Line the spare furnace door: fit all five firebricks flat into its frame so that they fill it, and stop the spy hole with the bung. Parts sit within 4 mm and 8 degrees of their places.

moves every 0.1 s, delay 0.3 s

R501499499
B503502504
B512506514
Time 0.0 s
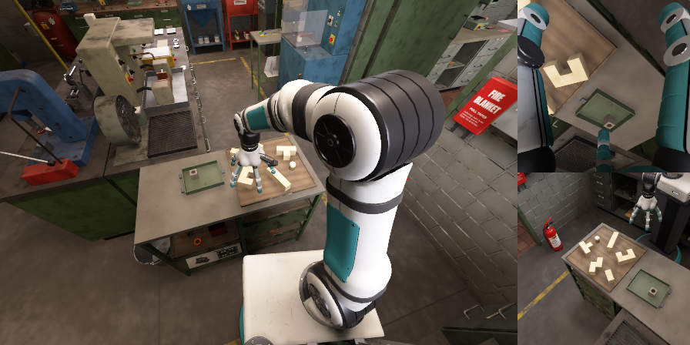C553 R496654368500600500400500493158t500410647i585472647m553573647r447573647l415472647e534535292

B524513527
B533519538
B540523545
B543524549
B541523548
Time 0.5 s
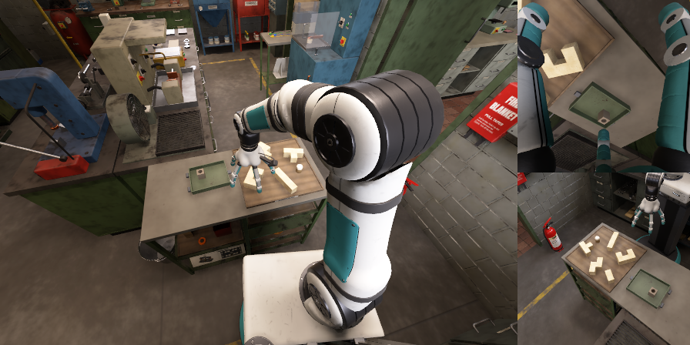C553 R495654368500600500400500493158t500410647i585472647m553573647r447573647l415472647e535535292

B536521543
B529517534
B519510523
hold
hold
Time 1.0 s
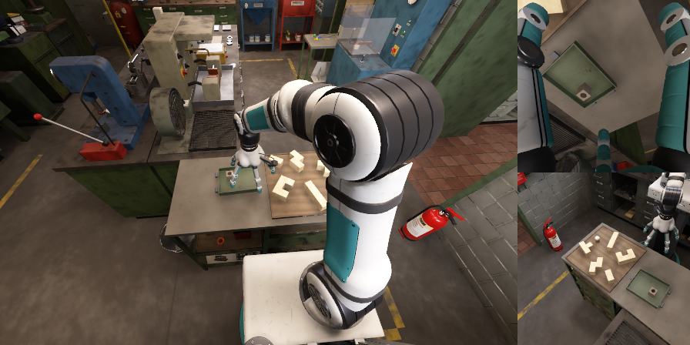C553 R496654367500600500400500493158t500410647i585472647m553573647r447573647l415472647e534535291

hold
hold
hold
hold
hold
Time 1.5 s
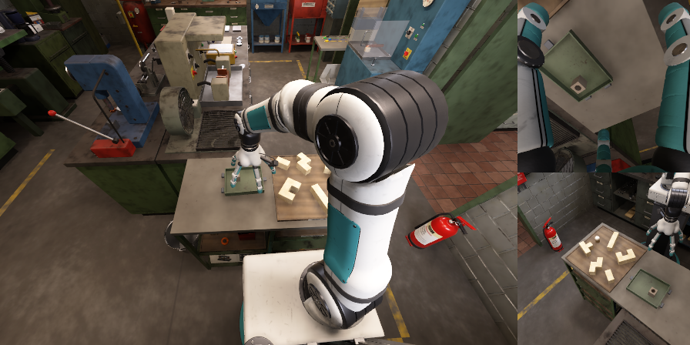C553 R496654368500600500400500493158t500410647i585472647m553573647r447573647l415472647e534535292

hold
hold
Ri505498498l495498498
Ri514496493l486496493
Ri518494490l482494490
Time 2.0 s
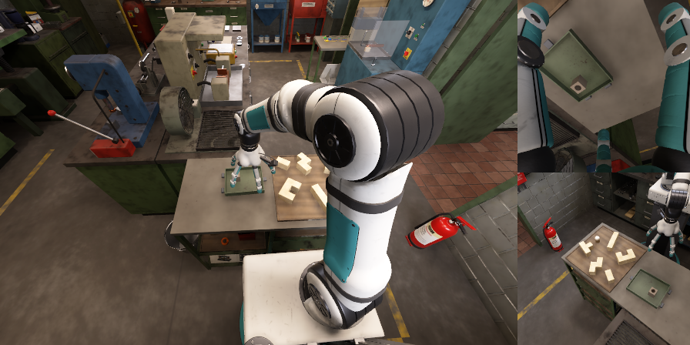C553 R496654368500600500400500493158t500410647i585472647m553573647r447573647l415472647e534535292

Ri520494486l480494486
Ri515495489l485495489
Ri510497492l490497492
hold
hold
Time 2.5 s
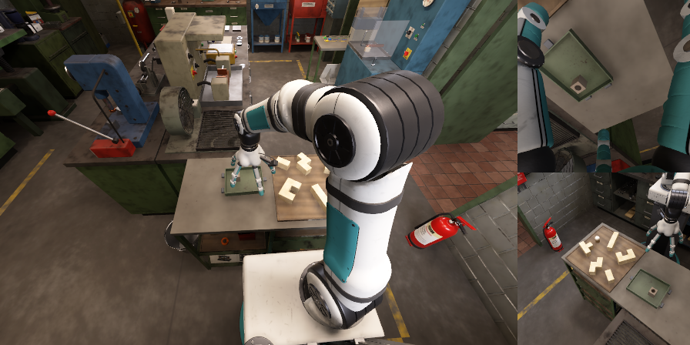C553 R496654368500600500400500493158t500410647i606466635m553573647r447573647l394466635e534535292

R506502499t500502500m499498500r501498500
R512504500500499500500t500505500m497496500r503496500
R521508500500498500500t500505500
R529511500500497500500t500505500m497496500r503496500
R536514500500496500500t500507500m496495500r504495500
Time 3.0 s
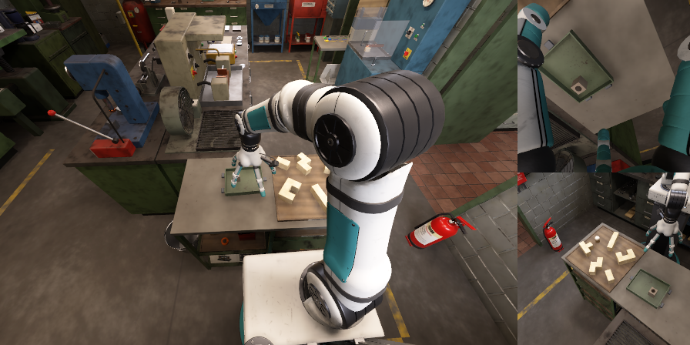C553 R497655368500600500400500493158t500411647i613463629m552571647r448571647l387463629e534535292

R540517500500496500500t500509500
R542518501500496500500t500509500m496495500r504495500
R543517501501496500500t500507500m495494500r505494500
R543517500501495499500t500505500m494492500r506492500
R543517500500495499500t500505500m494491500r506491500
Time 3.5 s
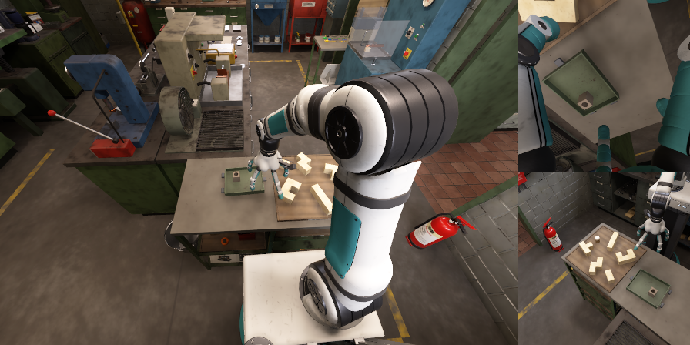C553 R514663369500600499401500486141t500423647i613463629m546564647r454564647l387463629e538535294

R543518500500496500500t500505500m494491500r506491500
R543518500500496500500t500506500m495492500r505492500
R543517499501496499500t500506500m498497500r502497500
R542517500501496499500t500507500m497496500r503496500
R542516501500496499500t500508500m497497500r504495500
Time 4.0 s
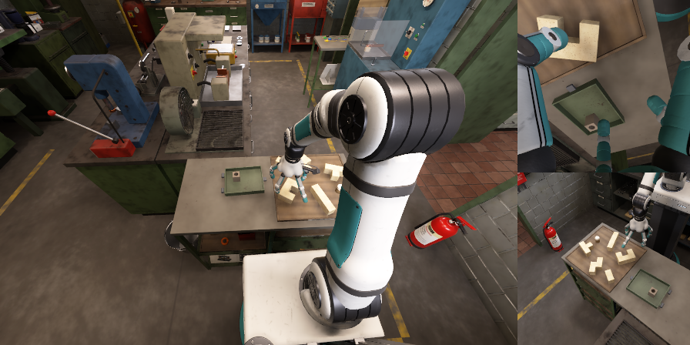C553 R537673369499600500402499478115t500432647i613463629m538552647r462552647l387463629e544536299

R542516501500496500500t500508500m495494500r506492500
R543516500501496500500t500507500m497496500r503496500
R543517499501495499500m497496500r503496500
R542517500500495499500t500505500m497496500
R541517500500496499500t500506499i499500501m496495499r504494499l501500501
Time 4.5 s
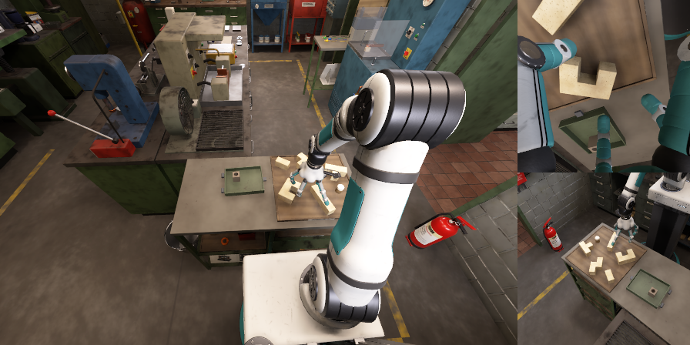C553 R559682370499600500404499470095t500444647i613463629m533546647r468544647l387463629e552540306

R537516500500497499500t500501500i499500500m499499500r501499500l501500500
R531513500501497499500t500500499m500499500
R522509500500497500500t500499500i501500499l499500499
R514505500i502499498l498499498
R507502499i502499498l498499498
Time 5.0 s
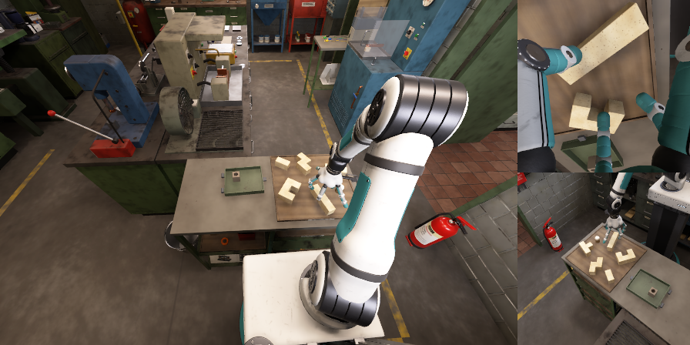C553 R580692370500600500407500463084t500450647i611464631m529541647r471540647l389464631e562546313

Ri504499496l496499496
R500499499
hold
hold
hold
hold
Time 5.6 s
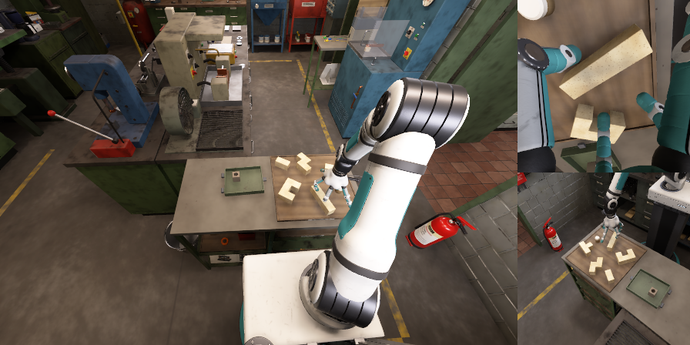C553 R586694371500600500408500461085t500450646i610464632m530541647r470541647l390464632e566548315

R500498498
hold
R500499499
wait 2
R500501498t500502500i502499498m499499500r501498500l498499498
R499504498t500505499i501499499m497496499r503496499l499499499
R499508497501500500500t500501500i502499498m499500500r501499500l498499497
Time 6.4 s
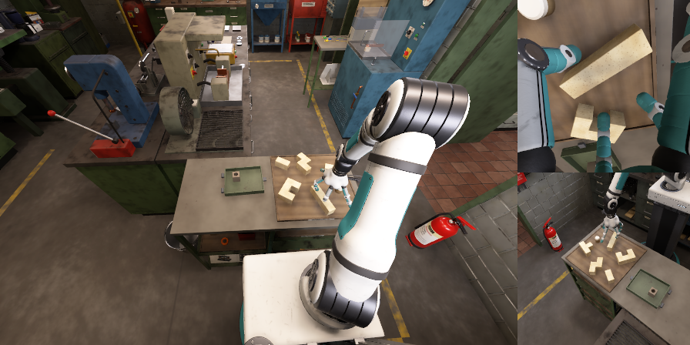C553 R586694370500600500408500461085t500450646i610464632m530541647r470541647l390464632e566548315

R498512496t500505499i501500499m497496499r503496499l499500499
R497515495t500500501i502499498m499499500r501499500l498499498
R497516495t500503500i502500498m498497500r502497500
R497517495500501500500t500500501m500500501r500500501
R498517496t500503500m499498500r502498500l498500498
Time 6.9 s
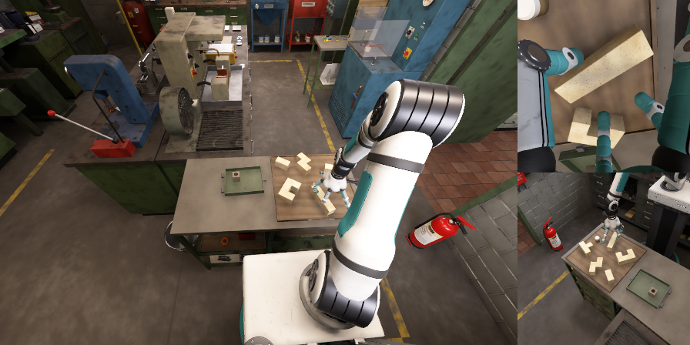C553 R585698369500600500408500461077t500454646i610464632m528538646r473538646l391464632e566549317

R498518497t500508499i499500500m496494499r504494499l501501501
R499517498t500502500i503499497m499498500r501498500l499500499
R500515498i502499498l497499497
R501513499t500498501i505498495m500500501r500501501
R500509499i504499496
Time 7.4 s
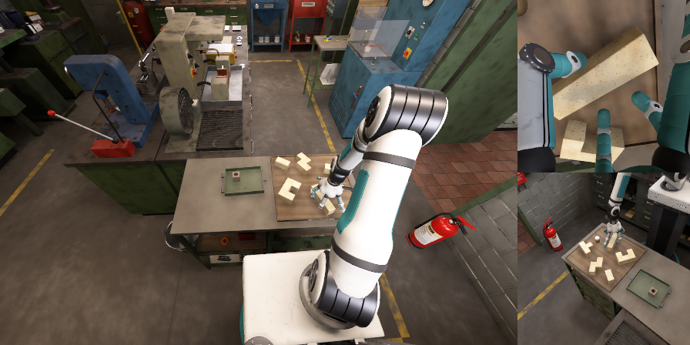C553 R584708368500600500408500462067t500459646i608465633m525534646r476534646l390464632e568554322

R500506499
Ri504499496
hold
R500499499
hold
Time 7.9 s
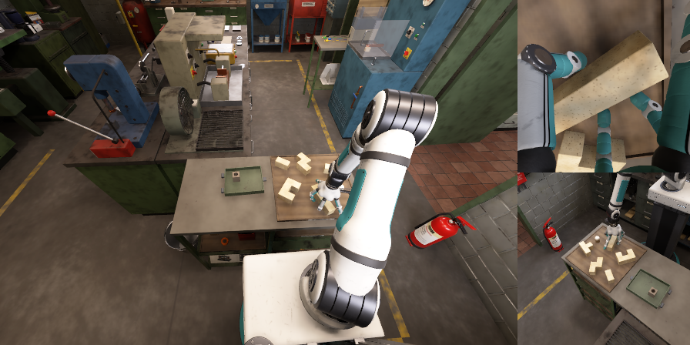C553 R584714368500600500408500462068t500458647i609465633m525534647r475534647l389464631e569559326

Rt500503500m498498500r502497500l498499498
Rt500506500m496495500r503495500
Rt500506500r503495500
Rt500506500m497495500r504495500
Rt500506500m497495500r504495500
Rt500506500m497495500r504495500
Rt500503500m496495500r504495500
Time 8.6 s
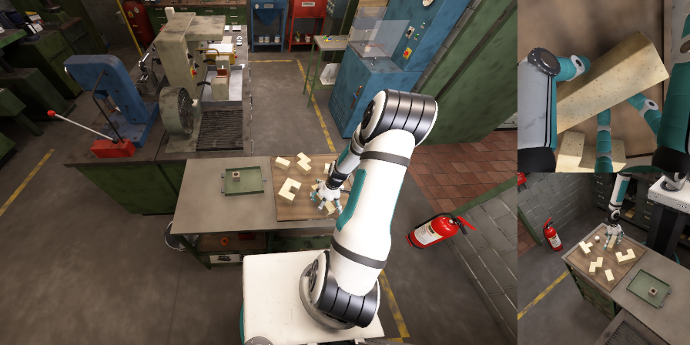C553 R584714368500600500408500462057t500464647i609465633m521530647r478530647l388463630e569559326

Rt500500499m496495499r504495499
Rm496495499r504494499
Rm497496500r503495500
Rm497496500r503496500
Rm499500500r500499500
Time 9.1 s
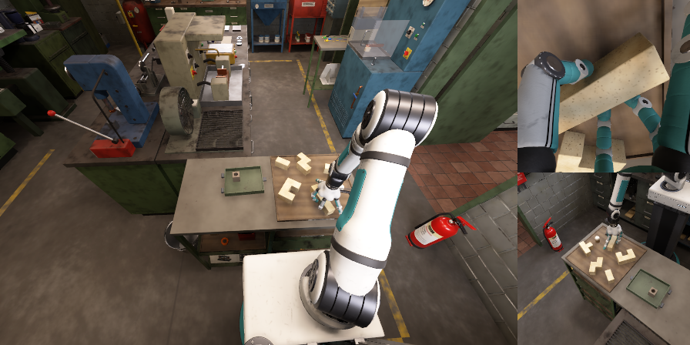C553 R584714368500600500408500462043t500468647i609465633m517523647r484523647l387463629e569559326

Rt500510497i502499498m495494496r505493496l501501501
Rt500519492i499500500m491488492r509487491l504501504
Rt500524488i496501503m489483489r513482488l507502506
Ri495501504r511482488l507502506
Rt500523488i496501503m490483490r511482489l506502505
Rm491483490l506502505
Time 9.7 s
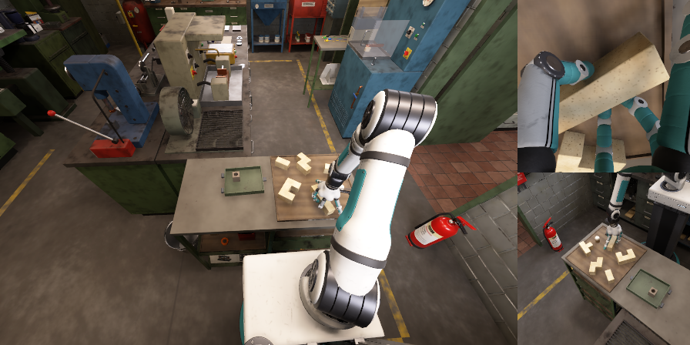C553 R584714368500600500408500462034t500470646i607466635m512519645r487519646l390464632e569559326

Ri499500501r510482489
hold
hold
R500494499
R500489499
R500480499
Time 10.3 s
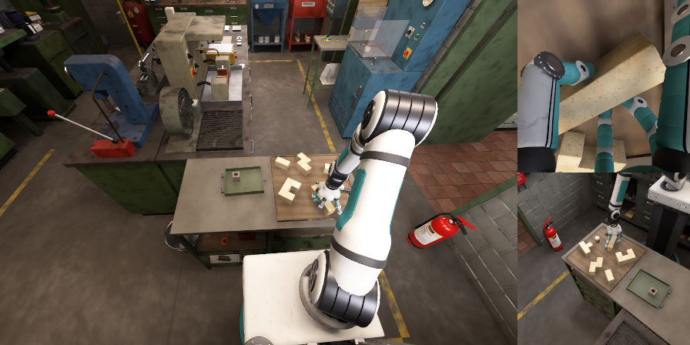C553 R584714368500600500407500462033t500470646i600467640m512518645r488519646l398467639e569559326

R499472499i499501501r508481490l501501501
R499465500
R497462501
R488466503
R478474505500501500500t500524488m492483491r508481489
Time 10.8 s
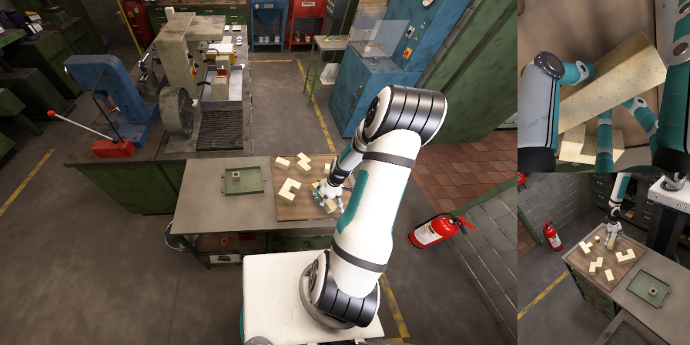C553 R583706367500600500408500462033t500470646i600467640m512518645r488519646l399467639e568554322

R469484507500502500500
R464493509500503500500
R462497510500503500500
R462498509501503500500
R462498508501503500500
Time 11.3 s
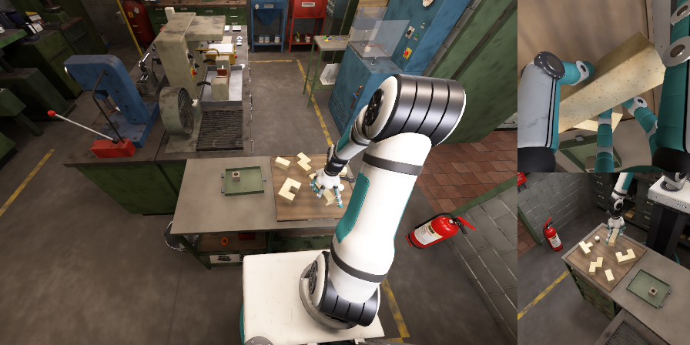C553 R575691370500600500407500463033t500470646i599468640m512518645r488519646l400467640e560545313

R463498508500503501500r507480489
R463499509500503501500
R463499508500503500500
R463499508500503500500
R463499508501503501500
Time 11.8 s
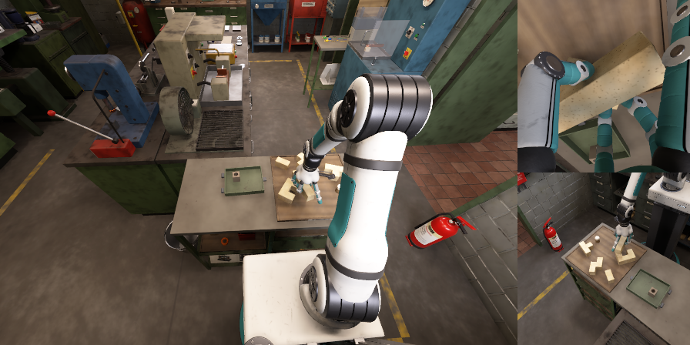C553 R554691375501600500405501469033t500470646i599468640m512518645r488519646l400467640e551546315

R463499508501503501500
R463498508500503500500t500524487m494483491r506480489
R463498508500503500500
R463499508500503501500
R464499508500503501500
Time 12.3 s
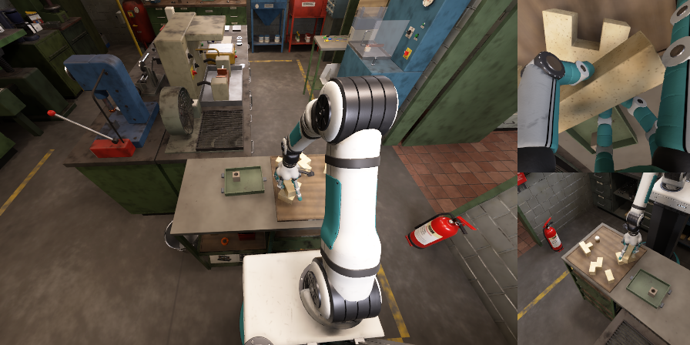C553 R534691380501600501403501475033t500470646i599468640m512518645r488519646l400467640e541548318

R464499508501503501500
R464498509501503500500r505479489
R464498508500503500500
R463498509500503501500
R463498509500503501500
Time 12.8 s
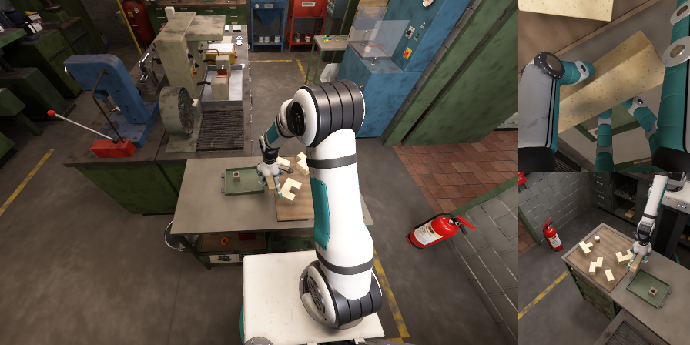C553 R513691385501600500402501480033t500470646i599468640m512518645r488518646l400467640e532552320

R463498509501503500500
R464498509501503500500
R464498509500503501500
R464498509500503501500m495483492r504479489
R463498508
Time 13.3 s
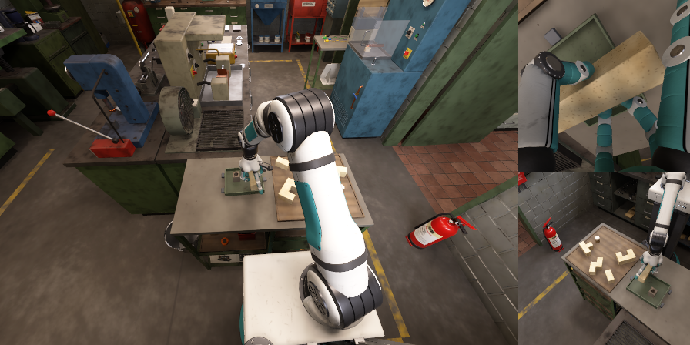C553 R493691390502600500401502486033t500470646i599468640m512518645r488518646l400467640e522557323

R463499507501501500500
R464502507
R467506508
R477514506
R490520502
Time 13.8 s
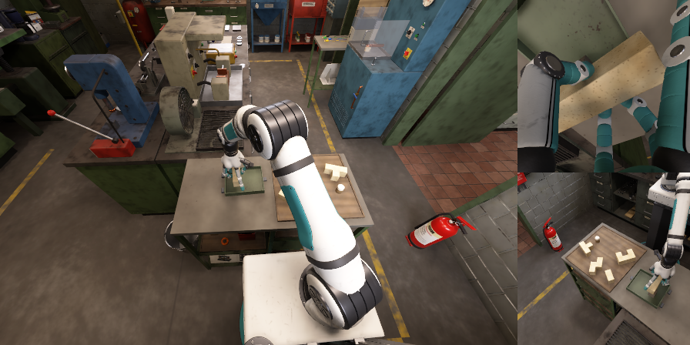C553 R472691396502600500401502490033t500470646i599468640m512518646r488518646l400467640e512566326

R498517500
R500510499m496483492
R501504499
hold
hold
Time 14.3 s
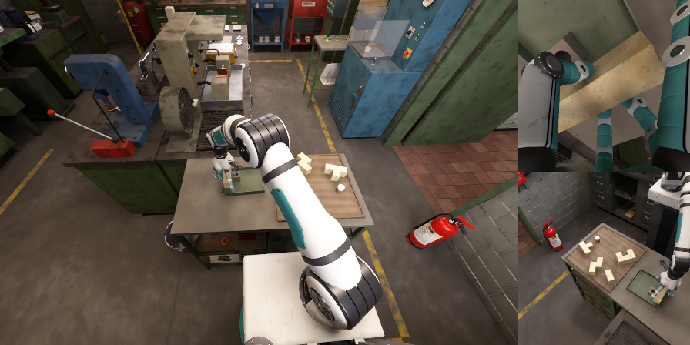C553 R462699398502600500400502490033t500470646i599468640m512518646r488518646l400467640e506575329

hold
Rm497483492r503479489
R501498499
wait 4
R502498499
hold
hold
Rt500525486m498483492r502478489
hold
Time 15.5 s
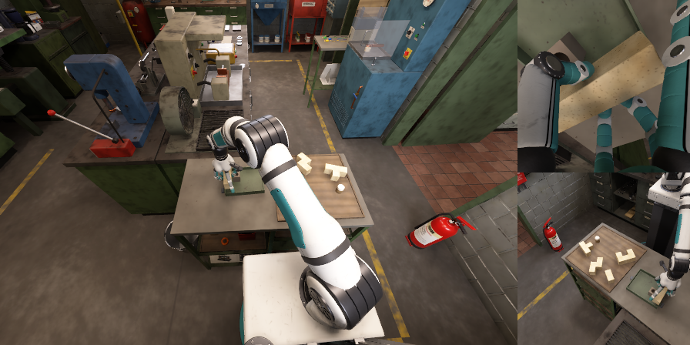C553 R462701398501600500400502490033t500470646i599468640m512518646r488518646l400467640e506576330

hold
R502499498502501501500
R503501496503502502500
R503503496
R502504498
R501505500501500500500
R501504500
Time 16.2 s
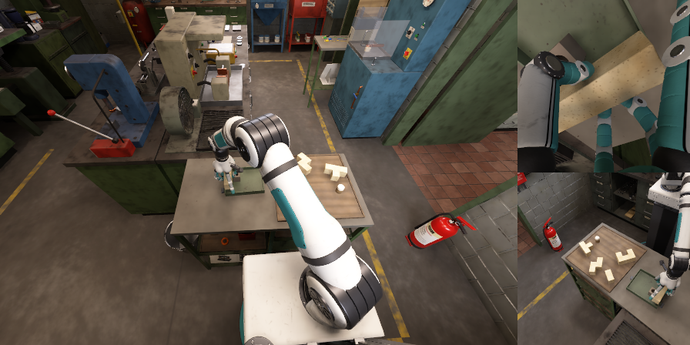C553 R463702398500600503400500492033t500470646i599468640m512518646r488518646l400467640e506575329

R501504499m499484493r501478490
R501503499
R501504499
R501504499
R501503498
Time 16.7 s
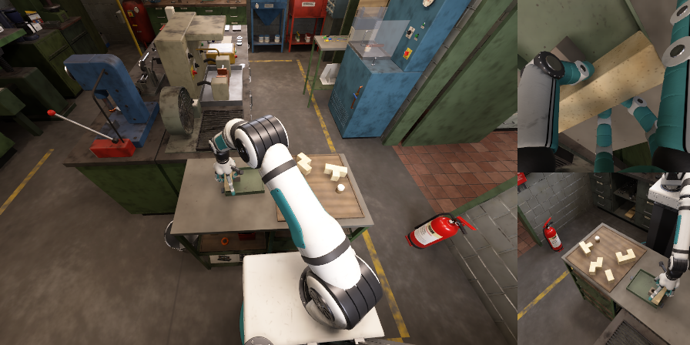C553 R463705398500600504400500492033t500470646i599468640m512518646r488518646l400467640e506577330

hold
R501499499
hold
hold
hold
R502499499
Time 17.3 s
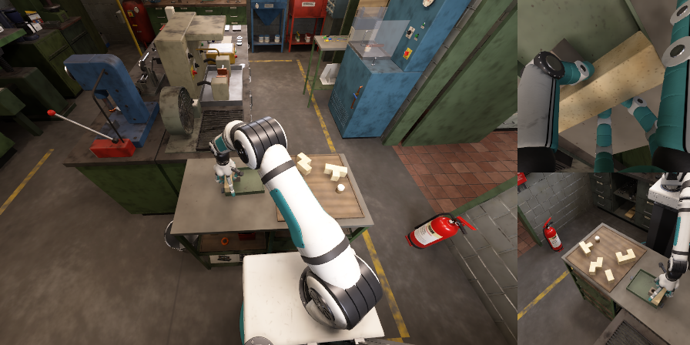C553 R463708398500600504400500492033t500470646i599468640m512518646r488518646l400467640e505578330

R502501499500499500500
R501503499
R501503500
R501503500
R501503499
R501504499m500484494r500478490
R501504499
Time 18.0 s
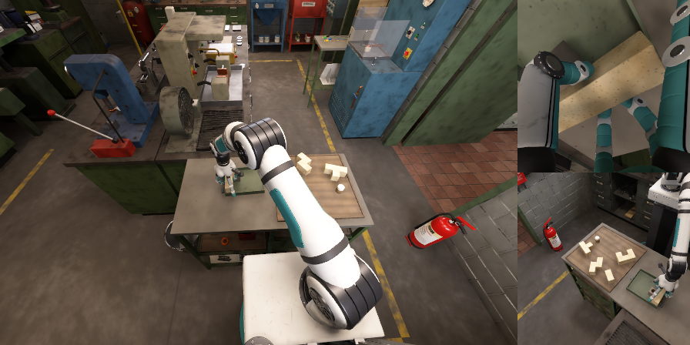C553 R463709398500600503400500491033t500470646i599468640m512518646r488518646l400467640e505579331

R501503499
R501502499
R501501499
R501498499
hold
